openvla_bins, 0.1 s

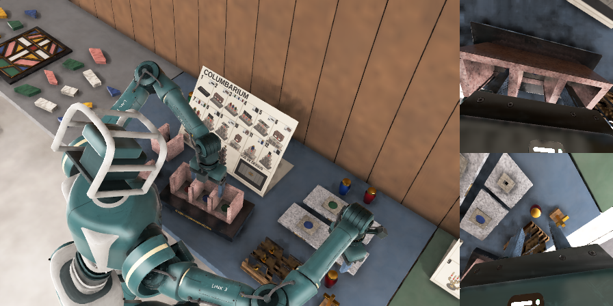R 304 296 1277, -4 66 75, 33 72 -61, 51. L -72 112 1509, -4 65 76, 86 41 -31, 88. Base. Camera 1308, 4 -65 -75

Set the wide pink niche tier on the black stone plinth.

128 128 128 128 128 128 118 128 130 130 128 128 128 246 128 128 128
